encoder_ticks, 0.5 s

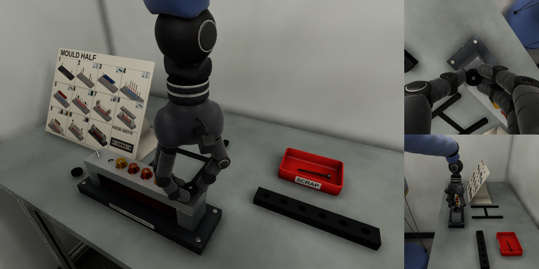R joints 128 47 -122 131 -72 17 34, 582 -254 125, 0 0 -100, -71 70 0, 16, tips 0 -20 176, 15 19 178, -15 19 177. Torso joints 606. Base. Camera 319 -420 435, 74 40 -54, 47 -88 -1
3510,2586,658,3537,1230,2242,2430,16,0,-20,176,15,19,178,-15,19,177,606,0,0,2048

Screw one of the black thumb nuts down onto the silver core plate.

3496,2593,678,3541,1216,2239,3071,2,0,-5,171,15,9,174,-15,9,174,607,0,0,2048
